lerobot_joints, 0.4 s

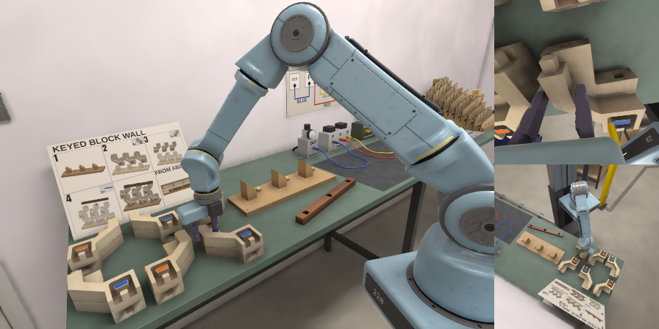R joints 42 42 13 102 -26 44 -145, 498 -284 59, 0 0 -100, -92 -39 0, 40. Torso joints 498. Camera 479 292 455, -13 -92 -37, -98 17 -8
{"j1.pos": 42.4, "j2.pos": 42.3, "j3.pos": 13.5, "j4.pos": 101.7, "j5.pos": -25.9, "j6.pos": 43.8, "j7.pos": -145.3, "grip.pos": 56, "t1.pos": 498.3}

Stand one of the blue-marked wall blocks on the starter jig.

{"j1.pos": 41.9, "j2.pos": 43.5, "j3.pos": 13.2, "j4.pos": 101.3, "j5.pos": -26.0, "j6.pos": 42.9, "j7.pos": -144.5, "grip.pos": 50, "t1.pos": 498.3}
